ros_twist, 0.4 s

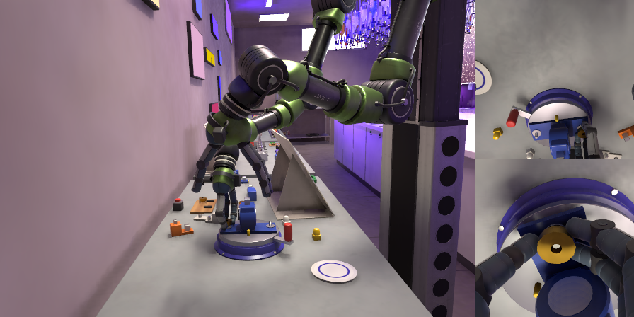R 566 77 70, -1 1 -100, -49 -87 -1, 21, tips 0 -21 145, 12 18 146, -12 18 147. L 600 320 233, 0 0 -100, 86 -50 0, 126, tips 0 75 145, 12 -74 147, -12 -74 147. Base. Camera 742 989 415, -23 -96 -18, -97 24 -4

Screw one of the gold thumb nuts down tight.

right_twist: {linear: {x: -0.001, y: -0.001, z: 0.001}, angular: {x: 0.00, y: 0.00, z: 0.00}}
right_gripper: {position: 0.030}
right_thumb: {thumb_x: 0.000, thumb_y: -0.032, thumb_z: 0.007}
right_index: {index_x: 0.000, index_y: 0.021, index_z: 0.004}
right_middle: {middle_x: 0.000, middle_y: 0.023, middle_z: 0.005}
left_twist: {linear: {x: 0.000, y: 0.000, z: 0.000}, angular: {x: 0.00, y: 0.00, z: 0.00}}
left_gripper: {position: 0.126}
left_thumb: {thumb_x: 0.000, thumb_y: 0.000, thumb_z: 0.000}
left_index: {index_x: 0.000, index_y: 0.000, index_z: 0.000}
left_middle: {middle_x: 0.000, middle_y: 0.000, middle_z: 0.000}
cmd_vel: {linear: {x: 0.000, y: 0.000}, angular: {z: 0.000}}
